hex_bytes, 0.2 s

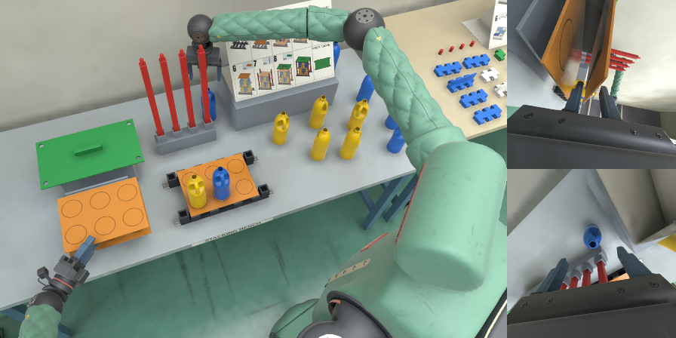R -131 1042 1041, 0 100 0, 100 0 -3, 90. L -434 1135 436, 41 0 91, 0 -100 0, 30. Base. Camera 1997, 4 85 53, 100 -4 0

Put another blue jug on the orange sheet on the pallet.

81E83498E7FB7FD8722DA8047FC800800800800B9D800800800
